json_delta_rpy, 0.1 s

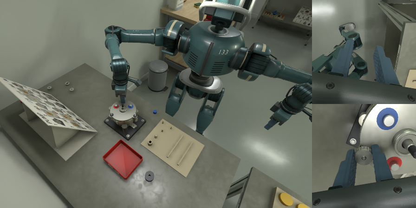R 418 -316 132, 1 -1 -100, 88 47 0, 25. L 262 375 181, -1 0 -100, 91 -41 -1, 32. Base. Camera 859 45 777, -59 -23 -77, -44 90 6

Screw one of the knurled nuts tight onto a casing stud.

{"right": {"rotation": {"roll": 0.0, "pitch": 0.0, "yaw": -2.1}, "grip": 0.00}}
